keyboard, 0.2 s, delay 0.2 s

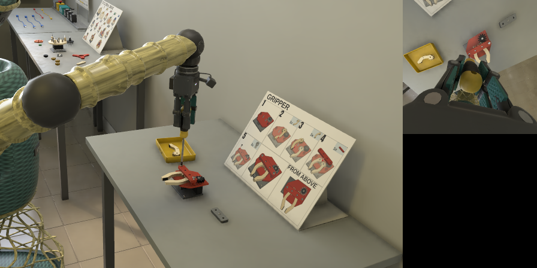R -14 537 1292, 0 100 0, -32 0 -95, 31. Base. Camera 769, 3 41 91, 100 -7 0

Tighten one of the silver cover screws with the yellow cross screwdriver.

> a1 e24 x31
